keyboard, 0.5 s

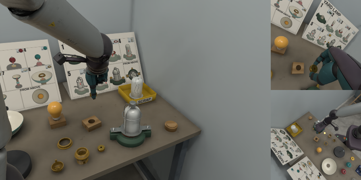R -128 379 616, 0 100 1, -24 -1 97, 11, tips 15 29 125, 15 64 126, 6 45 63, -10 43 56, -22 42 51. Camera 558, 3 50 86, 100 -6 0

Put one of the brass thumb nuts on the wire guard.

> d67 r15 s4 e1 x11
